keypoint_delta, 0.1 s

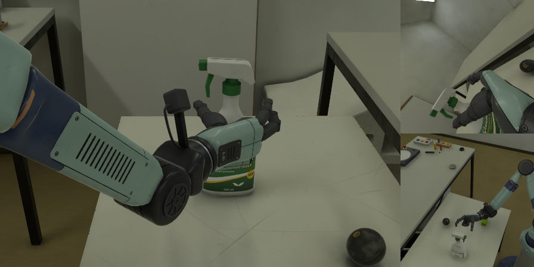R 56 327 685, 0 0 100, 100 3 0, 96, tips 15 -9 124, 24 102 125, 6 102 125, -10 40 66, -21 39 60. Camera 1268, 0 48 88, 100 -1 0

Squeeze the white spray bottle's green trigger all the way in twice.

R500500501495500501504500500t500500500i500500500r500500500l501500500
